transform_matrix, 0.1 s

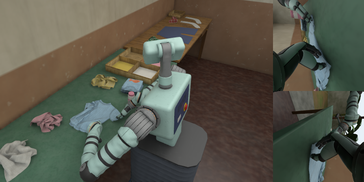R 374 -92 18, 64 -1 -76, 3 100 2, 28, tips 13 19 104, 17 60 105, 4 60 105. L 465 94 16, 64 0 -77, -2 100 -2, 28, tips 13 -19 104, 18 -60 105, 3 -59 105. Base. Camera -202 767 1016, 37 -71 -60, -88 -47 2
right matrix: -0.764 0.031 0.645 0.374 0.035 0.999 -0.007 -0.092 -0.644 0.018 -0.764 0.018; gripper: 0.028; thumb: 0.013 0.019 0.104; index: 0.017 0.060 0.105; middle: 0.004 0.060 0.105
left matrix: -0.768 -0.023 0.640 0.465 -0.032 0.999 -0.001 0.094 -0.640 -0.021 -0.768 0.016; gripper: 0.028; thumb: 0.013 -0.019 0.104; index: 0.018 -0.060 0.105; middle: 0.003 -0.059 0.105
base: 0.000 0.000 0.000

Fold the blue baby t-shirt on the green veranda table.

right matrix: -0.764 0.031 0.644 0.374 0.035 0.999 -0.007 -0.092 -0.644 0.018 -0.765 0.016
left matrix: -0.768 -0.024 0.640 0.465 -0.032 0.999 -0.001 0.094 -0.640 -0.021 -0.768 0.015; gripper: 0.027; index: 0.018 -0.059 0.105
